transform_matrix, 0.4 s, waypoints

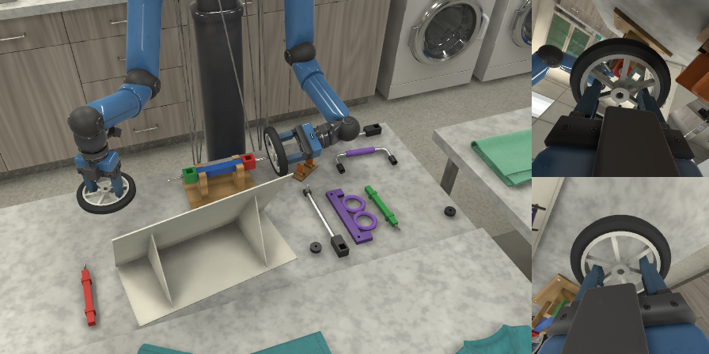R 487 -424 116, 0 0 -100, -44 -90 0, 61. L 433 53 101, 7 -99 -12, 92 11 -38, 61. Base. Camera 1527 -279 1062, -71 19 -68, 26 96 0
right matrix: 0.900 -0.437 0.000 0.487 -0.437 -0.900 0.004 -0.424 -0.001 -0.004 -1.000 0.116; gripper: 0.061
left matrix: -0.385 0.920 0.069 0.433 0.087 0.110 -0.990 0.053 -0.919 -0.376 -0.123 0.101; gripper: 0.061
base: 0.000 0.000 0.000

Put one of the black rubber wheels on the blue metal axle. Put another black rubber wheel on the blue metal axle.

right matrix: 0.900 -0.437 -0.001 0.488 -0.437 -0.900 -0.004 -0.424 0.001 0.005 -1.000 0.117; gripper: 0.045
left matrix: -0.382 0.922 0.069 0.433 0.059 0.099 -0.993 0.052 -0.922 -0.375 -0.092 0.087; gripper: 0.045
